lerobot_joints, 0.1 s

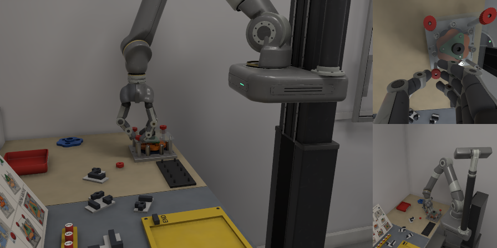R joints 35 38 26 127 -49 28 -160, 467 -83 98, 0 0 -100, -100 3 0, 19, tips 0 -20 175, 30 14 176, 0 23 179, -30 14 176. Torso joints 872. Base. Camera 500 1081 467, -16 -95 -28, -99 16 2
{"j1.pos": 35.1, "j2.pos": 37.8, "j3.pos": 26.1, "j4.pos": 126.7, "j5.pos": -49.0, "j6.pos": 27.8, "j7.pos": -159.9, "grip.pos": 13, "thumb_x.pos": 0.0, "thumb_y.pos": -19.7, "thumb_z.pos": 174.8, "index_x.pos": 30.3, "index_y.pos": 13.9, "index_z.pos": 176.2, "middle_x.pos": 0.0, "middle_y.pos": 22.9, "middle_z.pos": 178.7, "ring_x.pos": -30.3, "ring_y.pos": 14.4, "ring_z.pos": 176.2, "t1.pos": 872.4, "forward.pos": 0.0, "left.pos": 0.0, "turn_left.pos": 0.0}

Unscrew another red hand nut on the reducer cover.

{"j1.pos": 34.4, "j2.pos": 37.6, "j3.pos": 25.3, "j4.pos": 126.8, "j5.pos": -47.9, "j6.pos": 27.4, "j7.pos": -156.7, "grip.pos": 11, "thumb_x.pos": 0.0, "thumb_y.pos": -20.7, "thumb_z.pos": 174.8, "index_x.pos": 30.3, "index_y.pos": 13.8, "index_z.pos": 176.3, "middle_x.pos": 0.0, "middle_y.pos": 23.9, "middle_z.pos": 178.7, "ring_x.pos": -30.3, "ring_y.pos": 15.4, "ring_z.pos": 176.2, "t1.pos": 872.4, "forward.pos": 0.2, "left.pos": 0.0, "turn_left.pos": 0.0}
